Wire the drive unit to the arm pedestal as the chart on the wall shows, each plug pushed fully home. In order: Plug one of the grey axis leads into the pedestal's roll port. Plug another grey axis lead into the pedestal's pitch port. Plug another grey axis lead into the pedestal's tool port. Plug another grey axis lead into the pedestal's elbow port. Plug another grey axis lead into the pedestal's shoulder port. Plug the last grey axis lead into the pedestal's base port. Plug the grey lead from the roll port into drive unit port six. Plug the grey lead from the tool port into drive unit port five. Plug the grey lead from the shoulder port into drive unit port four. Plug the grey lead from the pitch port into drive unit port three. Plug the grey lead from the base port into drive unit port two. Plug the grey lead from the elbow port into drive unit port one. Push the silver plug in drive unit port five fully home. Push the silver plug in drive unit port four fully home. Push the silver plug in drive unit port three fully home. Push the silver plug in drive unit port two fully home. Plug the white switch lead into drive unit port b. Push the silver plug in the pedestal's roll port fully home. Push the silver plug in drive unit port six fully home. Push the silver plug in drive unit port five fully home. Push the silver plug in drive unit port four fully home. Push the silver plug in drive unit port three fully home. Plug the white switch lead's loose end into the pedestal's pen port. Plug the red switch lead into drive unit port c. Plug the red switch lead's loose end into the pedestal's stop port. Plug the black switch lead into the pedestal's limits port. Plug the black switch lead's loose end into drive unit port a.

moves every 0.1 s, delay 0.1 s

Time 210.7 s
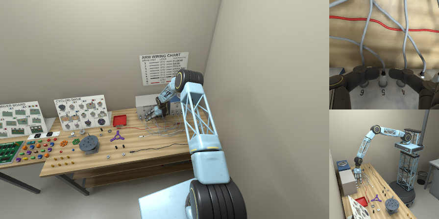C545 R487758477489597520402493480017t500478658i530625657m500519660r470622659e529601397

hold
R499502501t500504500m500497500r500502498
R499502502500500501500t500505500m500495500
Rt500505500m500495500
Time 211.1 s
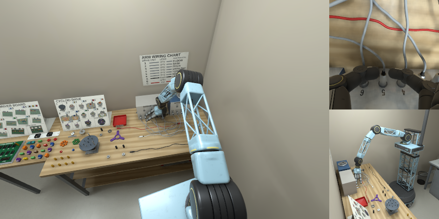C545 R487758478489597521402493480015t500480658i530625657m500518660r470622659e529601397

Rt500504500m500495500
Rt500504500m500495500
Rm500495500
Rt500504500m500495500
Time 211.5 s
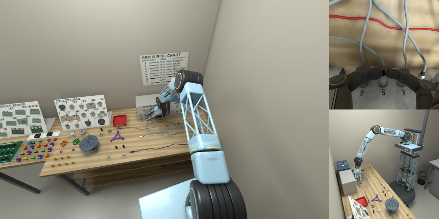C545 R487759478489597521402493481004t500484658i530625657m500512660r470622660e529602397

Rt500504500m500495500
Rt500504500m500499500
Rt500503498i500499501m500494496
Rt500504498i500496504m500492496r500501499
